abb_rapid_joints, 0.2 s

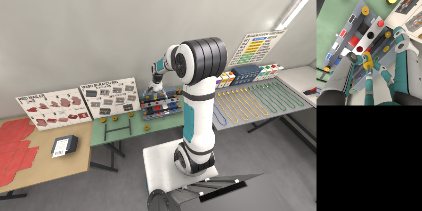R joints -3 21 111 8 42 13, 574 55 193, 10 10 -99, 96 -26 7, 20, tips 0 -18 146, 90 -29 145, 10 13 146, -12 16 146, -99 -32 140. Torso joints 721. Base. Head -14 54. Camera 13 169 837, 56 -14 -81, -25 -97 0
MoveAbsJ [-3.4,20.8,111.0,7.8,42.4,12.7], vmax, fine, tool0;
g_MoveTo 19.8;
Set_thumb [0.0,-17.5,146.5];
Set_index [89.6,-29.0,145.4];
Set_middle [9.8,13.1,146.2];
Set_ring [-11.7,16.0,146.3];
Set_little [-99.4,-32.1,140.4];
Set_torso [720.9];
Set_base [0.0,0.0,0.0];
Set_head [-14.3,54.4];

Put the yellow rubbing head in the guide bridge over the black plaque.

MoveAbsJ [-8.9,19.6,113.5,6.1,40.2,24.8], vmax, fine, tool0;
g_MoveTo 5.1;
Set_thumb [-1.0,-1.9,137.8];
Set_index [89.5,-28.9,145.4];
Set_middle [3.8,3.2,140.2];
Set_ring [-4.7,3.0,139.3];
Set_little [-99.7,-32.4,140.3];
Set_base [-0.2,0.0,0.0];
